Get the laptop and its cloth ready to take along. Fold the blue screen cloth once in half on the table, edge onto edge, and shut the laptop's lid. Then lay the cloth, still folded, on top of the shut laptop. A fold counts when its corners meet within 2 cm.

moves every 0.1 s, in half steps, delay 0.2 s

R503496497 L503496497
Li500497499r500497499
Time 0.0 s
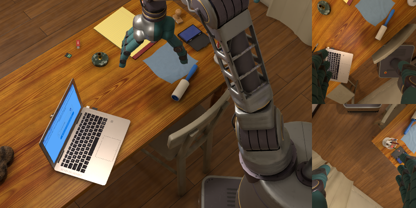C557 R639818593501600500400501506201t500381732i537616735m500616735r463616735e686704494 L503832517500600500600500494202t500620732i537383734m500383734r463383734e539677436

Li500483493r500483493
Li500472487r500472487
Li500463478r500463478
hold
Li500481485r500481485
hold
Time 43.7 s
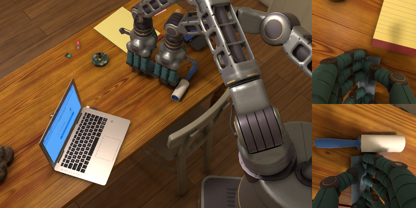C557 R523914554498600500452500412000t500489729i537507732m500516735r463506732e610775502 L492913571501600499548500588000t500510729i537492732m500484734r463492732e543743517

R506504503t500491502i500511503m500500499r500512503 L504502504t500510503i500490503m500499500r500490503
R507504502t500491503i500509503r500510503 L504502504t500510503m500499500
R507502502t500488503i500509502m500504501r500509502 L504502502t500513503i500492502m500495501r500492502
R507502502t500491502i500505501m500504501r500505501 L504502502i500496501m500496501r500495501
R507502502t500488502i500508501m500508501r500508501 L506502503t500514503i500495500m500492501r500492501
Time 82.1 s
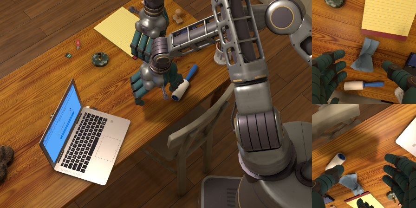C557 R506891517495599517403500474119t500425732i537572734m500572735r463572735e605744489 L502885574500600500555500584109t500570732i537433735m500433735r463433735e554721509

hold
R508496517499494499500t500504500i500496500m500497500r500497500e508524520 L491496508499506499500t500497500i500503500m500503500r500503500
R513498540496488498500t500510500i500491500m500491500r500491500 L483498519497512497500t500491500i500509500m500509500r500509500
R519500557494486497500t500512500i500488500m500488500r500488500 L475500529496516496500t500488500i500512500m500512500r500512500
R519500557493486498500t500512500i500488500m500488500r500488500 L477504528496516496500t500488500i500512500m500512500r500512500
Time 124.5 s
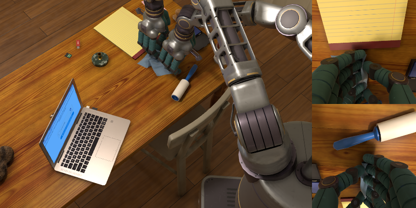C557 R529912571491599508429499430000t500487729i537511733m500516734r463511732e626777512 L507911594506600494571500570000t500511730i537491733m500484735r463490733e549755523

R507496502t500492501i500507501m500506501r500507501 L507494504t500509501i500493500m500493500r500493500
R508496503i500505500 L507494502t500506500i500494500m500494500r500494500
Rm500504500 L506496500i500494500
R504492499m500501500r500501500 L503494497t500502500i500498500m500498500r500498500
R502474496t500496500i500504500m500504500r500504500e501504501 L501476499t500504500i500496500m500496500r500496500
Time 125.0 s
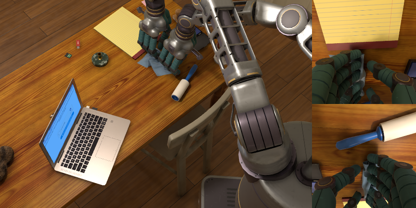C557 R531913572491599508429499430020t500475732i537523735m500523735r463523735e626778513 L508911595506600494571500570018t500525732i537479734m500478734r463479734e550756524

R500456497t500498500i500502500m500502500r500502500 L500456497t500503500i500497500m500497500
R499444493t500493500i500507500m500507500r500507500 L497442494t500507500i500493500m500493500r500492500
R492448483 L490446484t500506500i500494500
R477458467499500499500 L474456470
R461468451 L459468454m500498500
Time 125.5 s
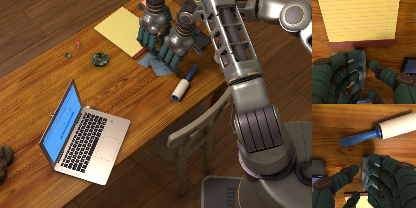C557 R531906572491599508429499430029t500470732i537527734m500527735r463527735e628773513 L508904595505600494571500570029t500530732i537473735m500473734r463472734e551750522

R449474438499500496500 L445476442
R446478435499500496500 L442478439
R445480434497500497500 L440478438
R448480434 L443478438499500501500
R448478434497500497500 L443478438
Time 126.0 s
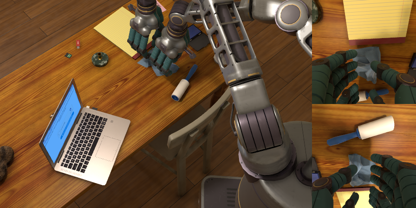C557 R520898560493599507429500430038t500466732i537532734m500532735r463532735e621768508 L497897584505600495571500570038t500534732i537468735m500468735r463468734e545740516

R449480435 L445480439
R457484444497498500500 L452482449499498501500
R468488458 L467486463
R485490478499500501500 L483490480499500501500
hold
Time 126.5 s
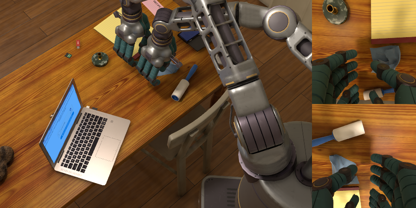C557 R507894544495600505429500430038t500466732i537532734m500532735r463532735e609767500 L482893569505600495571500570038t500534732i537468735m500468735r463468734e537733510

hold
hold
hold
R503494497500500500500 L503494497
hold
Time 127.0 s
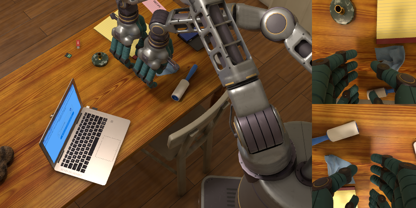C557 R504894542495600505429499430038t500466732i537532734m500532735r463532735e608767499 L480892567505600495571500570038t500534732i537468735m500468735r463468734e536733509

L503494497
hold
hold
R512494480503496503500t500502500i500498500m500498500r500498500e515492510 L507498499500508500500t500503500i500497500m500497500r500497500
R523492461506490506500t500503499i500499500m500498499r500498499 L511500500503518500500t500509500i500492500m500491500r500492500
R531490448507488507500t500502500i500498500m500498500r500498500 L520502503503528500500i500492500r500492500
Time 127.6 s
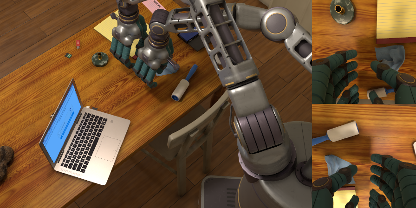C557 R504893542495600504429499430038t500466732i537532734m500532735r463532735e608767499 L480892566504600494571501570038t500534732i537468735m500468735r463468734e536732509

R535488444505486509500m500499500r500499500 L523504503503534500500
R534488443505486509500 L524508502501538501500
R535490447504486507500 L524508502501538501500
R529490453503488506500 L524506505503538500500
R525492462503490503500 L524506505503538500500
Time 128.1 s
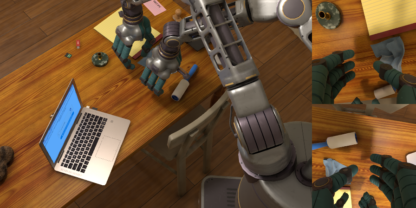C557 R511892530487599511437500423034t500468732i537530734m500530735r463530735e619751503 L484894567503600495587500550055t500543732i537460735m500459735r463460734e536732508

R513496476500494500500 L524508505503538500500
R506496489 L524508502503536500500
L523508503503536500500
L524508502501538501500
L525506503503538500500
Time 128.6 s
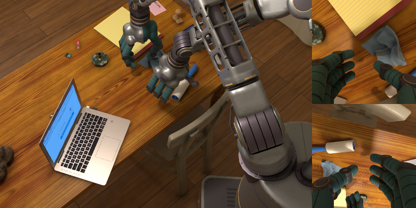C557 R515891522482598513442500418034t500468732i537530734m500530735r463530735e623742502 L490897569501600496599500516056t500543732i537460735m500459735r463459734e536731508

L524506502503538500500
R501496499 L523506503503538500500
L524508502501538501500
L524508505501538501500
L524508502503536500500
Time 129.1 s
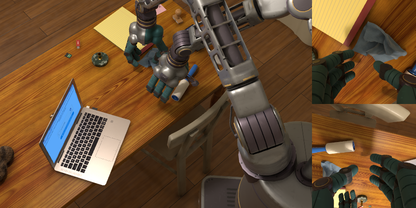C557 R515891522483598512442500418034t500468732i537530734m500530735r463530735e623743502 L496900570499600498598500480056t500543732i537460735m500459735r463459734e535730507

L521508502503536500500
L518508502503536500500
L518508502501530499500
L514510500500520500500
L508516500500510500500
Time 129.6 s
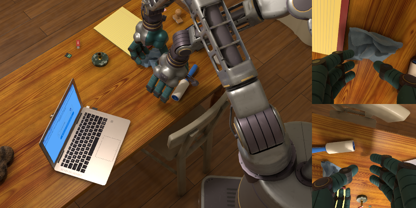C557 R515891522483598512442500418034t500468732i537530734m500530735r463530735e623743502 L501904572498600501585502448056t500543732i537460735m500459735r463459734e534730506

L508520500
L503524497
L503524497
L501524499
L501522499
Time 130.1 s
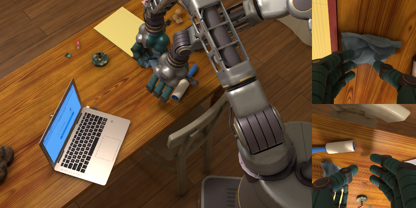C557 R515891522483598512442500418034t500468732i537530734m500530735r463530735e623743502 L503909572499600500580501440056t500543732i537460735m500459735r463459734e533734508

L501512499
L500504497t500503500i500497500m500498500r500498500
L503504494501502501500t500503500
L504504493t500505501i500496500m500497500r500497500
L506504489501502501500t500507501i500494500m500496500r500496500
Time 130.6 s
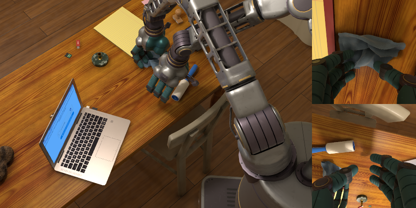C557 R515891522483598512442500418034t500468732i537530734m500530735r463530735e623743502 L503913572499600500580501440056t500543731i537459734m500459735r463459734e532738509

L506504486501502501500t500508501r500497500
L506504486t500511501i500493500m500496500r500496500
L507504487501502501500t500510502r500498500
L507504487t500513502m500496500r500496500
L509504486500502503500i500499500
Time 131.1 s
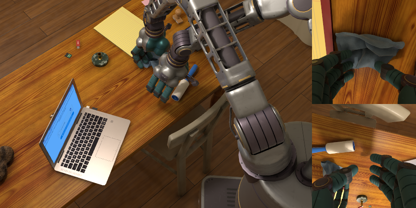C557 R515891522483598512442500418034t500468732i537530734m500530735r463530735e623743502 L504913571500600501579501439065t500547731i537452734m500454735r463454735e532736509

L507504485500502503500t500513501i500498500m500495500r500495500
L507504487t500511501
L507504487501502501500t500512500i500496500m500495500r500495500
L507504487t500510500i500496500m500496500r500496500
L507504487501502501500t500510500i500495500m500495500r500495500
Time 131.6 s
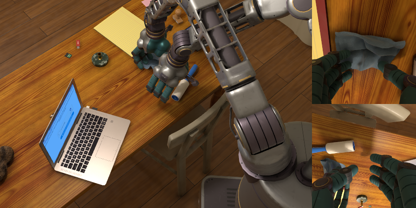C557 R515891522483598512442500418034t500468732i537530734m500530735r463530735e623743502 L505913569500600501578501437081t500558732i537449734m500448735r463449735e532735508

L507504487500502503500t500509500i500493500m500494500r500494500
L506504486500502503500i500493500m500494500
L506504486t500506500i500492500m500492500r500494500
L506504486501502501500i500493501m500493500r500496500
L507504487t500506501i500492501m500492500r500495500
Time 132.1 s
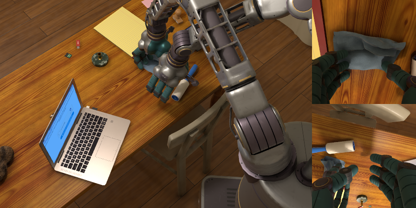C557 R515891522483598512442500418034t500468732i537530734m500530735r463530735e623743502 L506914567500600501577501436099t500568731i537441734m500441734r463442734e532734508

L507504487t500505501m500493500
L507504487t500507501i500492500r500495500
L506504486500502503500m500499500
L506504486t500508500i500492500m500499500r500495500
L507504487r500497500
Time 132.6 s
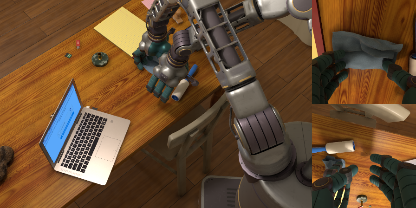C557 R515891522483598512442500418034t500468732i537530734m500530735r463530735e623743502 L507913565500600501576501435111t500571732i537433735m500431734r463435734e532733507

L509504486501502501500t500508500i500493500m500497500r500496500
L509504486i500495500r500497500
L506504486
Lt500503500m500501500r500501500
L504504493t500496500i500502500m500503500r500503500
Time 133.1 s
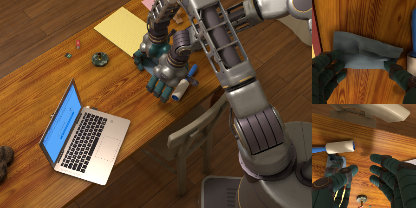C557 R515891522483598512442500418034t500468732i537530734m500530735r463530735e623743502 L508914563500600501575501434119t500576732i537425735m500430734r463430734e532732506

Lt500491500i500505500m500505500r500505500
Lt500488500i500507500m500506500r500507500
hold
Lt500493500i500505500m500504500r500504500
Li500504500m500504500r500504500
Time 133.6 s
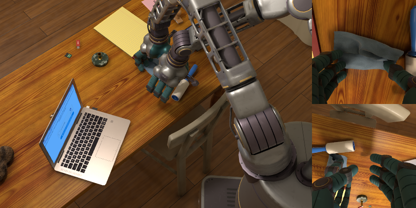C557 R515891522483598512442500418034t500468732i537530734m500530735r463530735e623743502 L509914562500600501575501434111t500573732i537427734m500433734r463433734e532732506

hold
Lt500498500i500503500
hold
L502502496
L502486496t500499500
L500468497t500497500i500502500m500502500r500502500
L497460500500496503500t500491500i500505500m500505500r500505500
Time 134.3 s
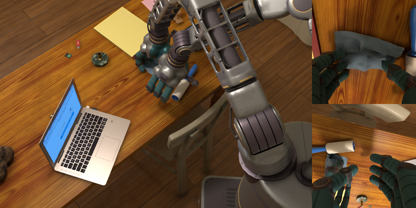C557 R515891522483598512442500418034t500468732i537530734m500530735r463530735e623743502 L509914562500600501575501434103t500569731i537433734m500438734r463437734e532732506

L493462498499488501500t500483499i500509500m500509500r500509500
L489474500499476499500t500499500i500502500m500502500r500502500
L483482502499468499500t500498500i500504500m500504500r500504500
L482486501500464500500t500496501i500508500m500508500r500508500
L480486500499464501500t500489500i500512500m500512500r500512500
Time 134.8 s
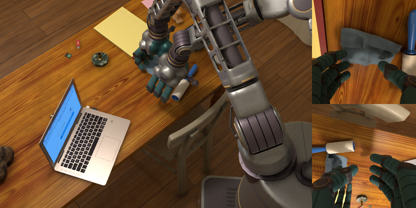C557 R515891522483598512442500418034t500468732i537530734m500530735r463530735e623743502 L507907562499600501581501441085t500557731i537439734m500444734r463444734e534727504

R503496497 L480484500499464501500t500489500i500512500m500512500r500512500
L479486501500464500500t500488500i500512500m500512500r500512500
L479488501500464500500t500489500i500512500m500512500r500512500
L477488500499464501500t500489500i500512500m500512500r500512500
L480486502500464500500t500489500i500512500m500511500r500511500
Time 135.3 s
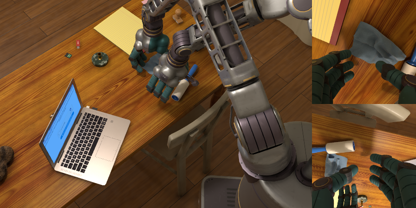C557 R515891522483598512442500418034t500468732i537530734m500530735r463530735e623743502 L501904563500600499596500472062t500548732i537453734m500458734r463458735e536727505

L480486500500464500500t500489500i500512500m500505500r500505500
L477486500500464500500t500496500i500505500m500504500r500504500
L479486501499464501500t500496500i500504500
L479488501499464501500t500495498i500502499m500503499r500504499
R501498501t500502500i500498500m500498500r500498500 L480486502500462503500t500488496i500506498m500506498r500507498
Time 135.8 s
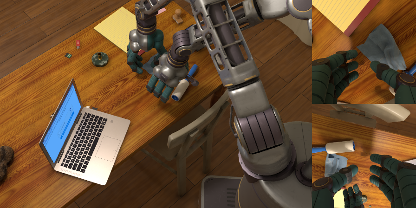C557 R515891522483598512442500418034t500468732i537530734m500530735r463530735e623743502 L495901563501600498600499506034t500533732i537470734m500471734r463471735e537728506

R495504513497506497500t500503499i500499500 L477486500500462500500t500500501i500500501m500500501r500501500
R490510527494512494500t500502500i500498500 L479486498500464500500t500498500i500501500m500501500r500501500
R485514536493516493500i500499500 L477488500500464500500t500504502i500499501m500497501r500496501e494516506
R486516541492518491500 L479488501499464501500e497516508
R488514542493518493500 L480488500499466501500
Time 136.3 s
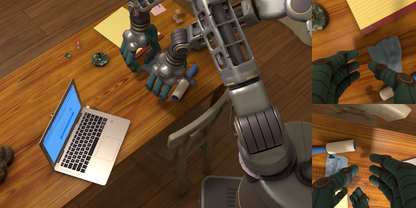C557 R514892525485598510439499421030t500469732i537528734m500528735r463528735e621747503 L489899564502600498592500539026t500528731i537472734m500474734r463475734e538729508

R486514541494516494500 L484488501500470500500
R488514534497514494500 L489490500500478500500
R488512528497512494500 L490492498499486501500
R493504515500508497500 L497494500500492503500
L501494499501498501500
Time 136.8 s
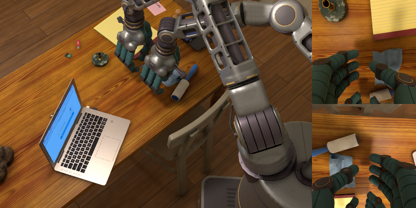C557 R511897536495600503428498431030t500470732i537528734m500528735r463528735e613762502 L484897564502600497577500564029t500530731i537472734m500473734r463473734e537731509

hold
hold
L501496499
hold
L500498500
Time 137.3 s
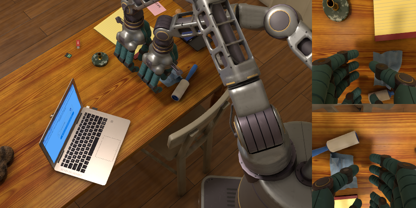C557 R510898538496600503425499433030t500470732i537528734m500528735r463528735e611766501 L484897565502600497575500567029t500530731i537472734m500473734r463473734e538731509

L499498499
hold
hold
hold
R515506513500498500500t500505500i500495500m500495500r500495500 L517504509501498501500
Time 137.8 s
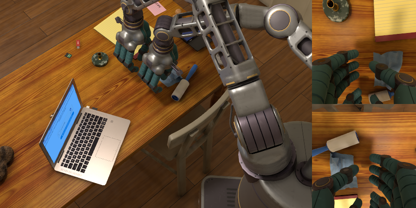C557 R510898538496600503425499433030t500470732i537528734m500528735r463528735e611765501 L483897565502600497575500566029t500530731i537472734m500473734r463473734e538731509

R528516526499496499500i500491500 L529514519501496501500
R537524536496496498500t500505500i500495500m500495500r500495500 L539520526500496503500
R535524536496496498500t500505500i500495500m500495500r500495500e515546516 L538520528500496503500
R535522536496496498500t500501500i500500501m500499500r500499500 L536516526503496503500
R533524532497496500500t500505498i500497499m500497499r500497499 L535518525503496503500
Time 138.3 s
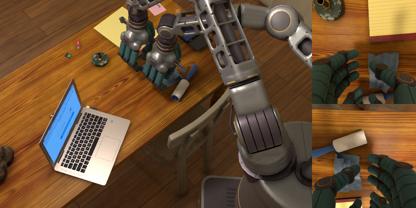C557 R515903544497600501427499432020t500475732i537521734m500523735r463523735e613769503 L489901569501600498573501568029t500530731i537472734m500473734r463473734e541734511

R529524527499496499500t500502500i500498500m500497500r500497500 L536516526503496503500
R524524525499496499500t500504499i500497499m500498499r500498499 L535518525501496501500
R515524513t500507498i500496499m500496499r500496499 L526520519501498501500
R508526506t500500501i500500501m500499500r500499500 L518520513501498501500
R503524500t500501500i500499500m500499500 L513522505
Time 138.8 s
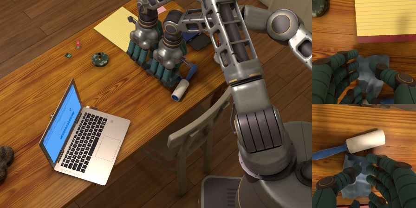C557 R522910551498600497430497429011t500479731i537518734m500519734r463519734e616778507 L497907576499600498570502571029t500530731i537472734m500473734r463473734e547738516

R503522497503500500500t500497502i500501501m500501501 L506520500
R503510497t500498501i500501500 L501520499
R502504496 L501518499
Rt500497501 L501512499
Rt500493502i500503500m500502500r500503500 Lt500504501i500498500m500498500r500498500
